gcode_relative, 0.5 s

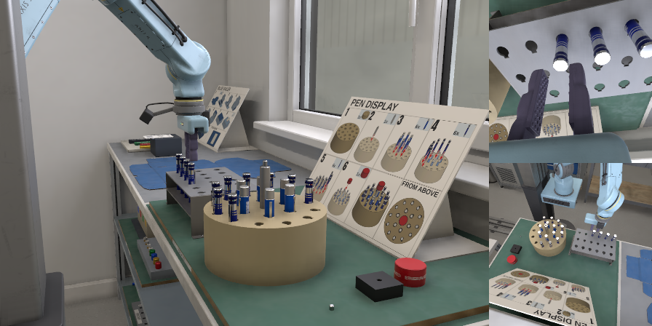R 365 -413 164, 0 0 -100, 100 1 0, 23. Camera -627 -163 350, 92 -35 -20, -36 -93 0

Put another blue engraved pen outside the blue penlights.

G91 G1 X0.3 Y0.3 Z-10.2
